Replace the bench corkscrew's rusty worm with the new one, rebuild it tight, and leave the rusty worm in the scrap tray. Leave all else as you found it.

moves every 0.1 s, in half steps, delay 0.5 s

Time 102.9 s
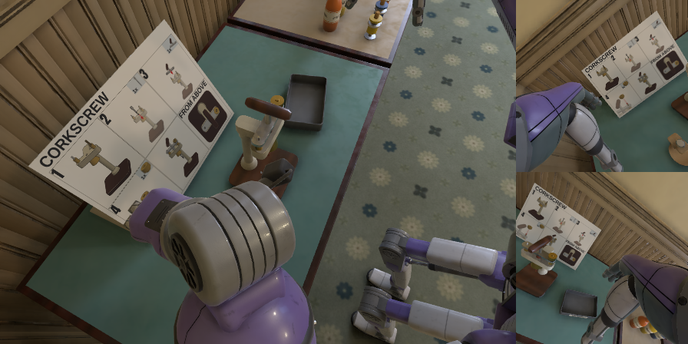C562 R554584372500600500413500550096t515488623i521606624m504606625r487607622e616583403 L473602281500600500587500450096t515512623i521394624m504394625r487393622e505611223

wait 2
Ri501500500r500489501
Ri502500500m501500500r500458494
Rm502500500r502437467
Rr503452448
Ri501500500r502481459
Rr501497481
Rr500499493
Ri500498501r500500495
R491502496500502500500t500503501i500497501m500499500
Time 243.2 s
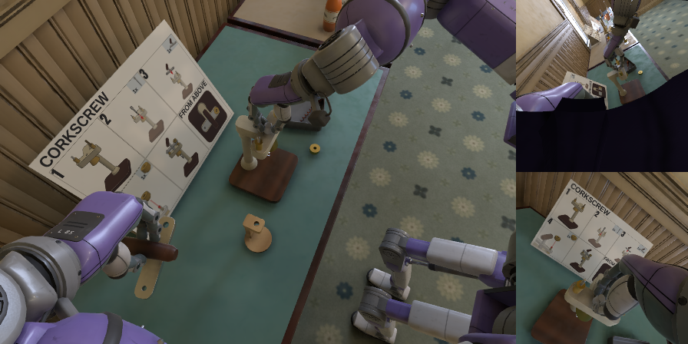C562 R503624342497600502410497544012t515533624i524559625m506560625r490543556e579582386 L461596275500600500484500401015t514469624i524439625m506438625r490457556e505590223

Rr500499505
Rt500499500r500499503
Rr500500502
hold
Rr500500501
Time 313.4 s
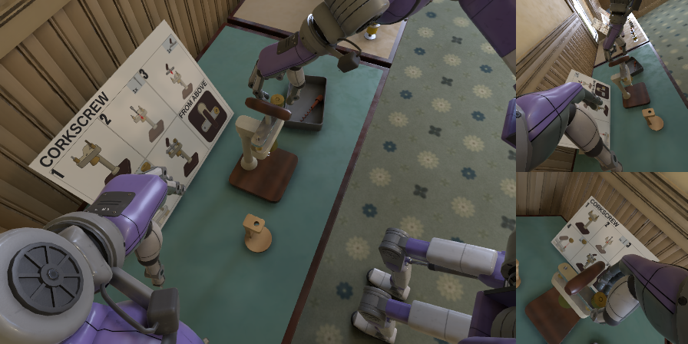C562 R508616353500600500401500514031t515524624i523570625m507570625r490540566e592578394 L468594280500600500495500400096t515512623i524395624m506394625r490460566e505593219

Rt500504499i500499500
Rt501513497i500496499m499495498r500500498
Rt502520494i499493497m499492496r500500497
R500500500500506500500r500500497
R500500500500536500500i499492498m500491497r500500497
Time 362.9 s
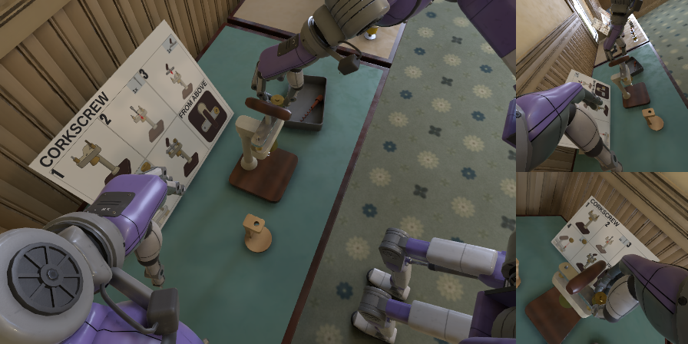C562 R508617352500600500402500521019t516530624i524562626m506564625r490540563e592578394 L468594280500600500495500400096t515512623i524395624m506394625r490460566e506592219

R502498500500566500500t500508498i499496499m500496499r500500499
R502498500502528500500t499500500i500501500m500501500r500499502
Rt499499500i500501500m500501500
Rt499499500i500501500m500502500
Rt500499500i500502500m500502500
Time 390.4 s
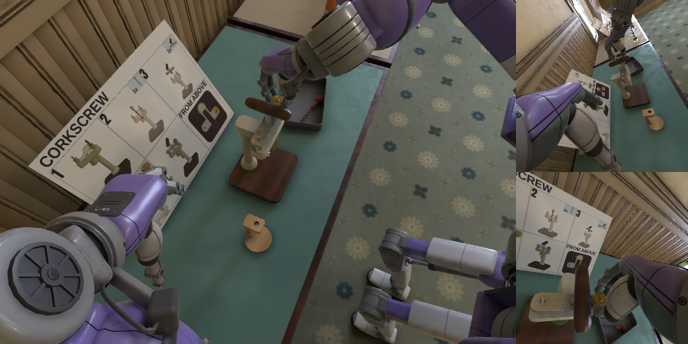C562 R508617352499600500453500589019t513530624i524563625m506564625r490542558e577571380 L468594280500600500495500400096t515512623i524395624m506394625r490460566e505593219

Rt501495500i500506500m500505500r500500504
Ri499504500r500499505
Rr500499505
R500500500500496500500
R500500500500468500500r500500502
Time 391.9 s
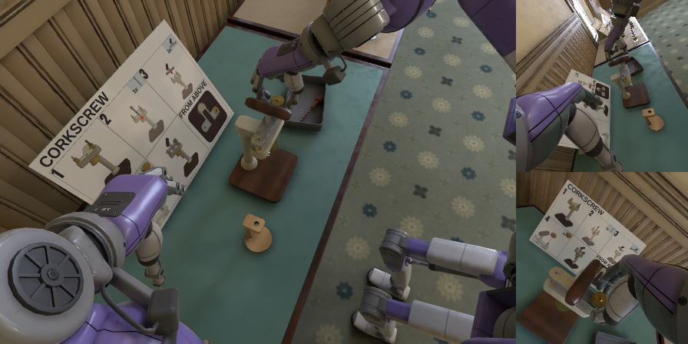C562 R508617353500600501403500524034t515522624i524571625m506571626r490540565e591577393 L468594280500600500495500400096t515512623i524395624m506394625r490460566e506592219

hold
hold
hold
hold
hold
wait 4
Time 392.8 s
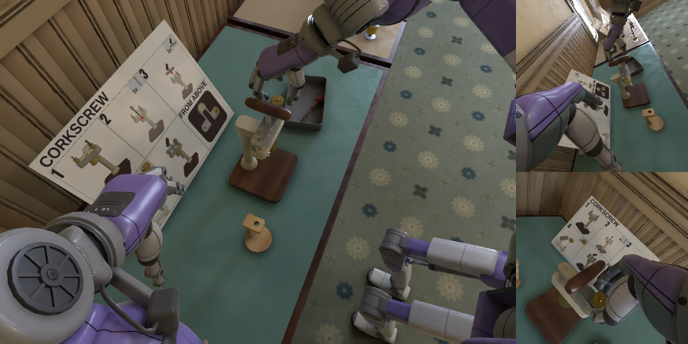C562 R508617353500600500401500514034t515522624i524571625m506571626r490540565e593579395 L468594280500600500495500400096t515512623i524395624m506394625r490460566e506592219

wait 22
Rt500505500i500495500m500494500
hold
Ri500495500m500494500
Rt500504500i500495500m500494500
Rt500504500i500495500m500494500
Rt500501500i500499500m500498499
Rt501508498i499497499m500496498r500501499
Rt502517495i499493497m499492496r500500497
Rt502521493i499490497m499489495r500500497
Rr500500497
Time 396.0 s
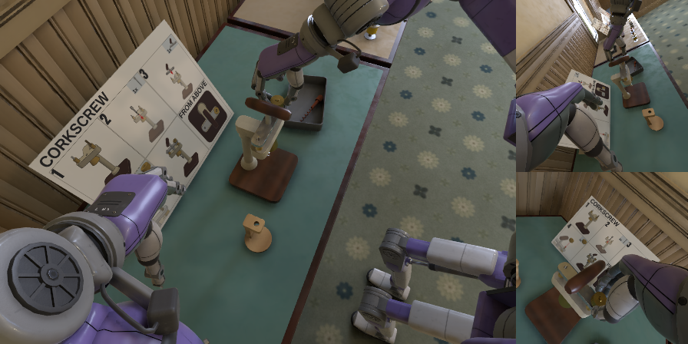C562 R508617353499600500401499514022t515527625i524564626m507563626r490540565e593579395 L468594280500600500495500400096t515512623i524395624m506394625r490460566e506592219

R500500498500520500500t502521493i498490497m500489495r500500497
R500500498500554498500r500500497
R500500498500578498500i498489497r500501497e460464463
R500500498500586500500
R500500498502590500500r500501498
R500500498502588500500
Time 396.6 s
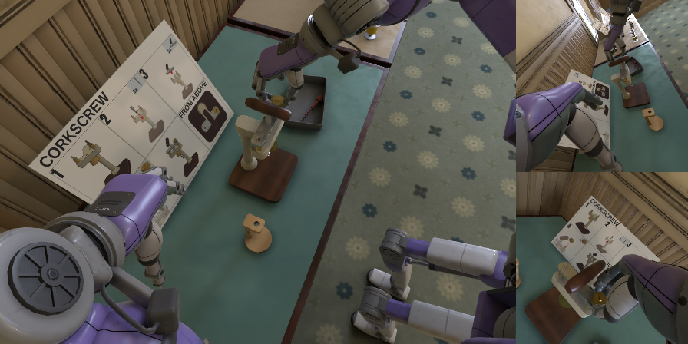C562 R508617353500600500402500520019t515529624i524563625m506563625r490540561e592578394 L468594280500600500495500400096t515512623i524395624m506394625r490460566e506592219

R500500498502570500500t501510497i499495498m500494498
R500500498500534498500t500501500i500501500m500500501r500500501
R500500498500508498500t500499500m500501500
Rt500499500i500501500m500501499
Rt500498500i500502500m500502499
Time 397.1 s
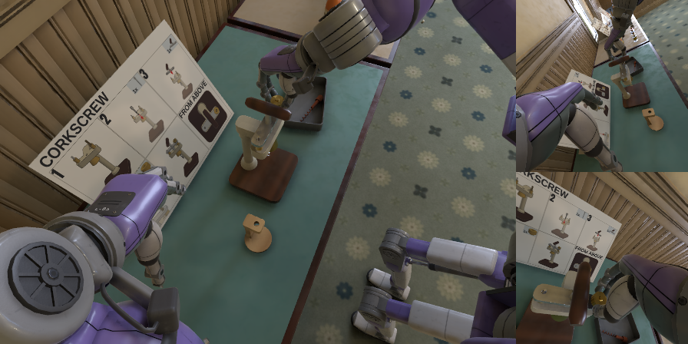C562 R508617353499600500444500583019t514529624i524563625m507563625r490541557e579571382 L468594280500600500495500400096t515512623i524395624m506394625r490460566e506592219

Rt500497500i500502500m500502500
Rt501495500i499507500m500507500r500499503
Ri499505500m500505500r500499505
Rr500499505
Rr500500504
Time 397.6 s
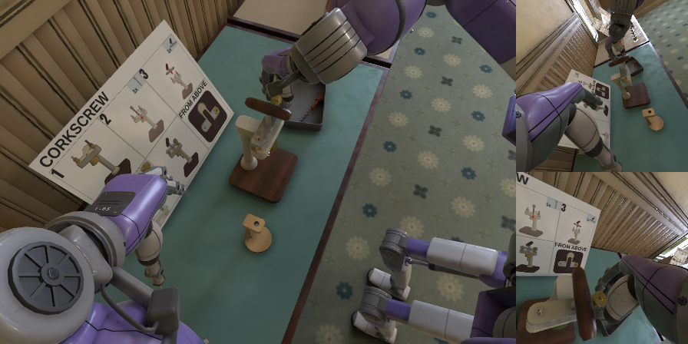C562 R508617353500600500457500590024t514527624i524566626m507566625r490542558e576570379 L468594280500600500495500400096t515512623i524395624m506394625r490460566e506592219

R500498500500480500500r500500503
R498498500500446500500
R500500502500422500500
R501500502500414500500
R500500500498412500500
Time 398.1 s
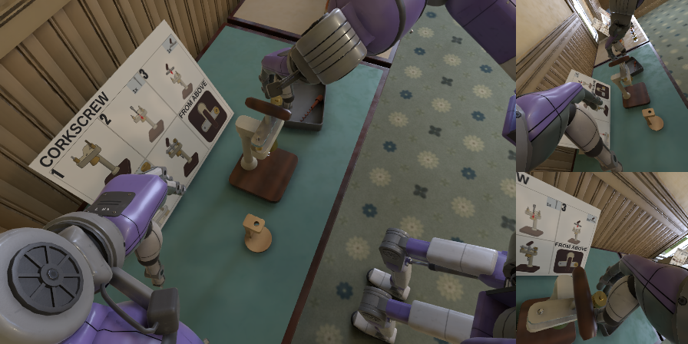C562 R508617352500600500457500590034t515522624i523572626m507571625r490540564e576570379 L468594280500600500495500400096t515512623i524395624m506394625r490460566e506592219

R500500500498412500500e553528544
R500500502500434502500
R500500502500468502500
hold
hold
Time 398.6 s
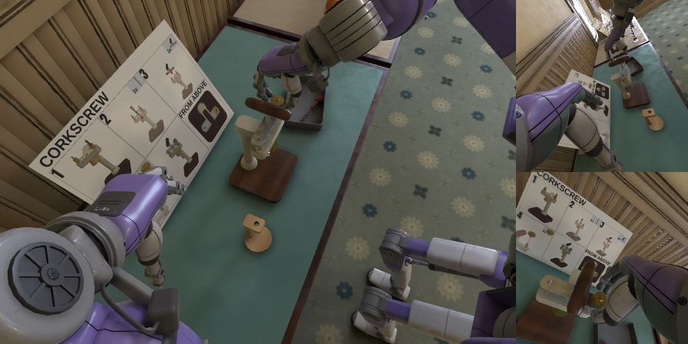C562 R508617352501600501410501543034t515522624i523572626m507571625r490540566e588575391 L468594280500600500495500400096t515512623i524395624m506394625r490460566e506592219

hold
hold
hold
hold
hold
hold
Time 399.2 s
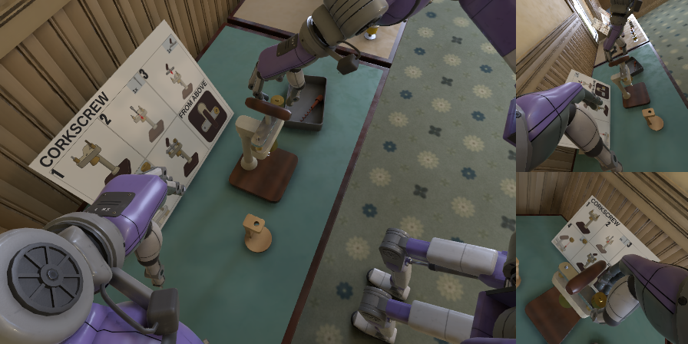C562 R508617353500600500401500514034t515522624i523572626m507571625r490540566e592578394 L468594280500600500495500400096t515512623i524395624m506394625r490460566e506592219

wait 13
Rt500503501i500496500m500496500
Rt500504501i500494500m500495500
Rt500505500i500494500m500495500
Rt500506500i500494500m500494500
Rt500506500i500494500m500494500
Rt500501500i500496500m500497500
Rt501516495i499492497m499493497r500500499
Rt503531488i498486494m499486493r500500497
R500500500500504500500t505540481i497481492m499482490
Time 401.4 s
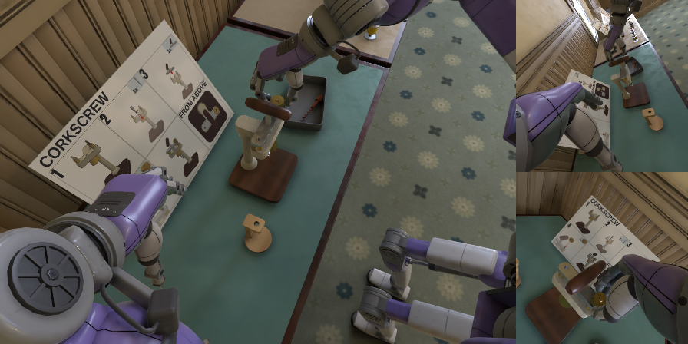C562 R508617353500600500401500514023t515527625i523565626m507565626r490540566e592578394 L468594280500600500495500400096t515512623i524395624m506394625r490460566e506592219

R500500502500520500500t503531487i498486495m499486493r500500497
R500500502500536500500t502527490i498488496m499487495r500500497
R500498502500544500500t503530488i497486495m499485493
R500500502500544500500t502526490i497488496m499487494r500500497
R500500502500544500500
R500500502500540500500r500501497
